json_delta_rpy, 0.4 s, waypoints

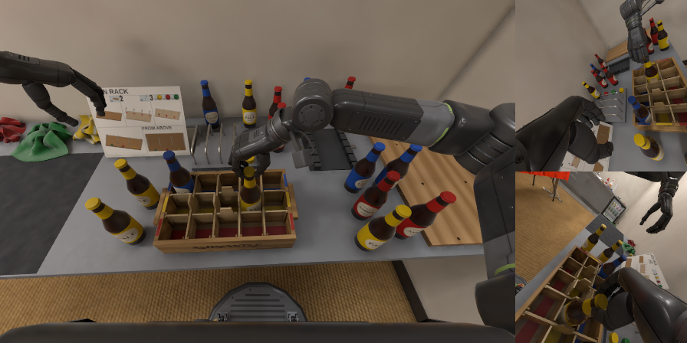R 375 21 1023, 4 4 -100, 4 100 5, 19, tips 16 31 124, 21 64 125, 4 64 125, -12 58 122, -28 60 109. L 443 381 1144, 5 -7 -100, -57 82 -9, 40, tips 15 -19 125, 21 -74 125, 4 -74 126, -13 -75 122, -28 -76 110. Base. Head 0 52. Camera 75 2 1420, 61 0 -79, 0 -100 0

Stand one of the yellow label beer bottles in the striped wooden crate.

{"right": {"position": {"x": 1.2, "y": 0.1, "z": -0.7}, "rotation": {"roll": -0.2, "pitch": 0.2, "yaw": 0.0}, "grip": 0.05, "thumb": {"thumb_x": 0.9, "thumb_y": 15.3, "thumb_z": -4.8}, "index": {"index_x": -0.6, "index_y": -9.1, "index_z": -2.9}, "middle": {"middle_x": 0.8, "middle_y": -7.7, "middle_z": -3.5}, "ring": {"ring_x": 0.0, "ring_y": -0.1, "ring_z": 0.0}, "little": {"little_x": 0.1, "little_y": 0.9, "little_z": 0.0}}, "left": {"position": {"x": -0.3, "y": -0.3, "z": 0.2}, "rotation": {"roll": 0.3, "pitch": 0.3, "yaw": -0.4}, "thumb": {"thumb_x": -0.6, "thumb_y": -0.8, "thumb_z": 0.0}, "middle": {"middle_x": 0.0, "middle_y": 0.1, "middle_z": 0.0}, "ring": {"ring_x": 0.0, "ring_y": -0.1, "ring_z": 0.0}, "little": {"little_x": 0.1, "little_y": 0.6, "little_z": 0.0}}, "base": {"forward": -0.7, "left": 0.9, "turn_left": 0.0}, "head": {"pan": -0.1, "tilt": 0.0}}
